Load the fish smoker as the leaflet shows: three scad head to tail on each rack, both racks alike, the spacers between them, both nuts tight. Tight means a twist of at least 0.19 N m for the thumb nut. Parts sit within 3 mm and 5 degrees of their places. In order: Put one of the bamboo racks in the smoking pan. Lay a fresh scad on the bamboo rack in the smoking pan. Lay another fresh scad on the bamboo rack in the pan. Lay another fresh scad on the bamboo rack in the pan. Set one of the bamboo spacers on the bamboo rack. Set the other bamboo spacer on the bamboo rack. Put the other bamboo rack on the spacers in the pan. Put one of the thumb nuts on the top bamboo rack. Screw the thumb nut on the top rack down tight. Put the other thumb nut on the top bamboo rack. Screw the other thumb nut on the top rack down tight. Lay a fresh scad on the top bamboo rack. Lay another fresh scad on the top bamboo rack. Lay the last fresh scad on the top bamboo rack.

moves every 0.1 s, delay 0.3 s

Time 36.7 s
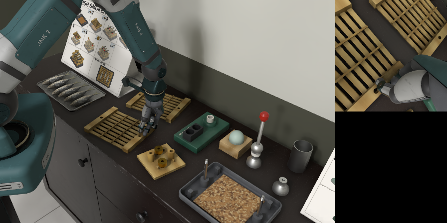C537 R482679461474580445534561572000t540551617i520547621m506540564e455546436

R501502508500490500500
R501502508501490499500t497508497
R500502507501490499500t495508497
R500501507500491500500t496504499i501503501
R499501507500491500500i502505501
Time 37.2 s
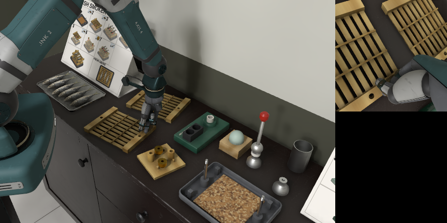C537 R483680465485579441520561577000t540555615i520546621m506540564e454547439

R498500507500491500500i502507502
R498500506500491500500i502509504
R498500505500492500500i501511505
R498501505500493500500i500509504
R499502505500494500500i499509504
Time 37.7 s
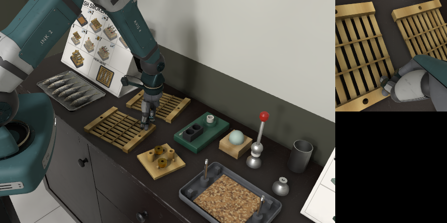C537 R483680469496580440506560580000t537560613i521546620m506540564e453548441

R499502503500496500500i498508504
R500502501i499507503
Ri500508504
Ri501508503
R501501500i503509504
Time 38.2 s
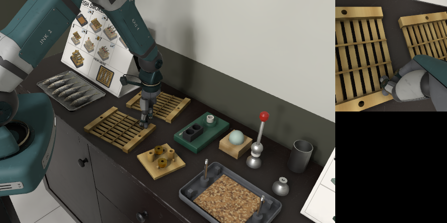C537 R483680471502580440498560580000t536560613i520547621m506540564e452548442

R501498498500502500500i503509503
R501494496500505500500i503509503
R501494492500509500500i503507502
R501496490500511500500i500501500
R501498487500513500500i498496498
R501500486500515500500i498495498
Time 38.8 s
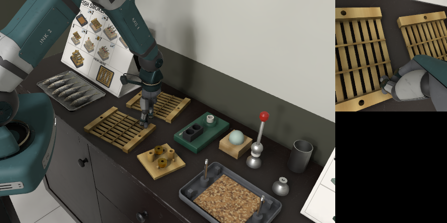C537 R483678470499580440502560580000t537561613i522553624m506540564e452547440

R501500485500516500500i499496498
R501500485500516500500i500497499
R502500487500516500500
R501500488500515500500
R501500488500513500500
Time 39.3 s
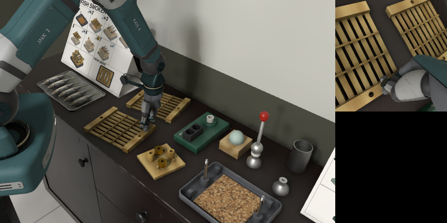C537 R483677463483580442523560576000t536560613i521549621m506540564e453544436

R500500489500511500500
R500500494500507500500
hold
hold
Rt495498502
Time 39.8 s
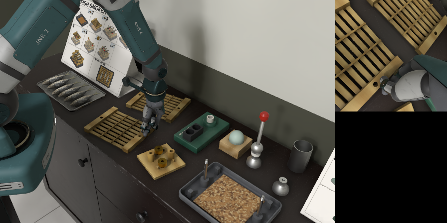C537 R483678457469580449542560568000t536560614i521548621m506540564e455543432

Rt500484508
hold
Rt501486506
Rt502493502
Rt503496501
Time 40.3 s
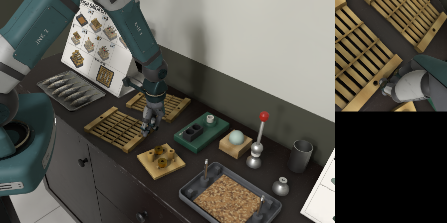C537 R483678457469580449542560568000t536550619i521547621m506540564e455543432

Rt504497501
Rt504498500
Rt504499499
Rt505500499
Rt505500499
